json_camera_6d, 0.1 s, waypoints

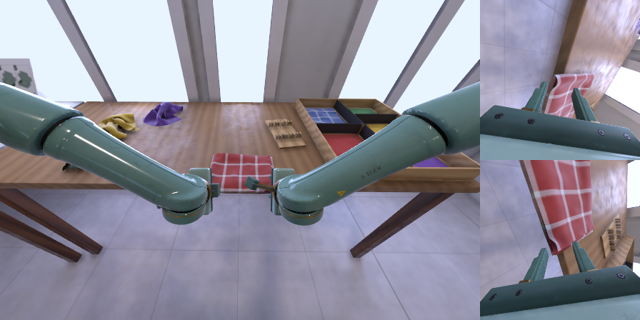R 102 84 503, -4 7 100, 4 -100 7, 48. L -94 84 504, 4 7 100, -4 -100 7, 48. Base. Head 0 42. Camera 430, 0 -74 -67
{"right": {"position": [0.102, 0.084, 0.503], "rotation": [-0.998, -0.041, -0.037, 0.038, -0.997, 0.071], "gripper": 0.048}, "left": {"position": [-0.094, 0.084, 0.504], "rotation": [-0.999, 0.038, 0.034, -0.036, -0.997, 0.071], "gripper": 0.048}, "base": [0.000, 0.000, 0.000], "head": [0.000, 0.733]}

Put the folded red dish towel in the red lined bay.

{"right": {"position": [0.102, 0.087, 0.524], "rotation": [-0.998, -0.041, -0.038, 0.038, -0.997, 0.072], "gripper": 0.048}, "left": {"position": [-0.092, 0.085, 0.527], "rotation": [-0.999, 0.038, 0.035, -0.035, -0.997, 0.072], "gripper": 0.048}, "base": [0.000, 0.000, 0.000], "head": [0.002, 0.733]}
